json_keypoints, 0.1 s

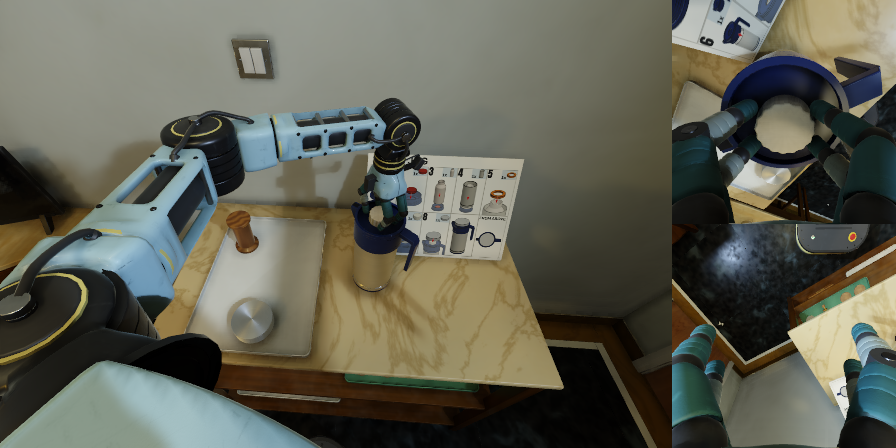R 365 -303 418, 0 0 -100, 0 100 0, 112, tips 19 -66 131, 19 66 131, -19 66 131, -19 -66 131. L 556 219 260, 0 0 -100, -45 -89 0, 43, tips 19 30 131, 19 -30 131, -19 -29 131, -19 30 131. Base. Head 34 48. Camera 119 44 738, 55 38 -74, 56 -83 0
{"right": {"points": [365.5, -303.3, 538.5, 365.3, -369.0, 418.4, 365.3, -237.3, 418.5], "thumb": [18.6, -65.8, 131.2], "index": [18.6, 65.7, 131.2], "middle": [-18.6, 65.7, 131.2], "ring": [-18.6, -65.7, 131.2]}, "left": {"points": [555.9, 218.2, 380.1, 541.5, 190.2, 260.1, 570.3, 246.8, 260.2], "thumb": [18.6, 29.5, 131.2], "index": [18.6, -30.1, 131.4], "middle": [-18.6, -29.4, 131.2], "ring": [-18.6, 29.7, 131.0]}, "base": [0.0, 0.0, 0.000], "head": [0.594, 0.837]}

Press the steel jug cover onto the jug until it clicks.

{"right": {"points": [365.4, -303.6, 538.4, 365.3, -369.3, 418.3, 365.3, -237.6, 418.5]}, "left": {"points": [556.0, 218.3, 379.9, 543.9, 194.5, 259.8, 568.2, 242.4, 259.9], "thumb": [18.6, 24.6, 131.2], "index": [18.6, -24.1, 131.4], "middle": [-18.6, -24.4, 131.2], "ring": [-18.6, 24.7, 131.0]}}
